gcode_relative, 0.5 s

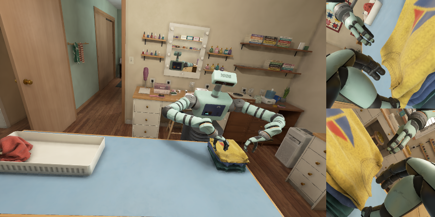R 561 -112 938, 22 16 -96, 3 98 18, 44, tips 12 11 104, 18 68 106, 3 67 105. L 560 93 937, 22 -17 -96, -4 98 -18, 44, tips 12 -11 105, 17 -68 105, 4 -67 105. Base. Camera 1270 -608 1514, -91 12 -41, 9 99 11

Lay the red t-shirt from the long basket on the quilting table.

T1 G91 G1 X-15.2 Y-8.1 Z48.0 A-4.4 B3.5 C-11.7 S44.4
T2 G91 G1 X-14.8 Y11.6 Z48.8 A4.5 B3.6 C11.7 S44.3
